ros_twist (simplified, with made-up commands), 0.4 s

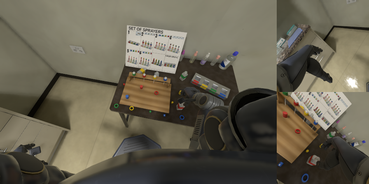R 315 -350 114, 0 0 -100, 97 -25 0, 52, tips 15 13 124, 23 80 125, 6 80 125, -10 40 66, -21 39 60. L 179 430 164, 0 0 -100, -77 -64 0, 96, tips 15 12 123, 21 -106 124, 4 -106 125, -13 -107 122, -28 -104 102. Base. Camera 94 -14 743, 46 -10 -88, -21 -98 0

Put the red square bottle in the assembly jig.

right_twist: {linear: {x: -0.023, y: 0.010, z: -0.021}, angular: {x: 0.00, y: 0.00, z: 0.00}}
right_gripper: {position: 0.052}
right_thumb: {thumb_x: 0.000, thumb_y: 0.000, thumb_z: 0.000}
right_index: {index_x: 0.000, index_y: 0.000, index_z: 0.000}
right_middle: {middle_x: 0.000, middle_y: 0.000, middle_z: 0.000}
right_ring: {ring_x: 0.000, ring_y: 0.000, ring_z: 0.000}
right_little: {little_x: 0.000, little_y: 0.000, little_z: 0.000}
left_twist: {linear: {x: 0.001, y: 0.000, z: 0.000}, angular: {x: 0.00, y: 0.00, z: 0.00}}
left_gripper: {position: 0.096}
left_thumb: {thumb_x: 0.000, thumb_y: 0.000, thumb_z: 0.000}
left_index: {index_x: 0.000, index_y: 0.000, index_z: 0.000}
left_middle: {middle_x: 0.000, middle_y: 0.000, middle_z: 0.000}
left_ring: {ring_x: 0.000, ring_y: 0.000, ring_z: 0.000}
left_little: {little_x: 0.000, little_y: 0.000, little_z: 0.000}
cmd_vel: {linear: {x: 0.000, y: 0.000}, angular: {z: 0.000}}
